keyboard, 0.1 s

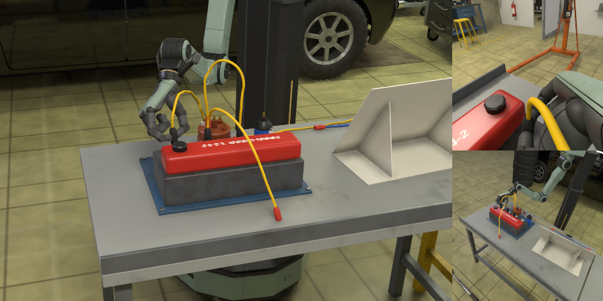R -124 709 1424, 40 79 -45, -79 5 -62, 5, tips 23 38 129, 25 69 130, 8 54 75, -13 52 67. Base. Camera 843, 1 46 89, 100 -2 0

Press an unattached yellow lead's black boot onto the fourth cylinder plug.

> f3 x5 thumb 0 2 -1 index 0 -2 -1
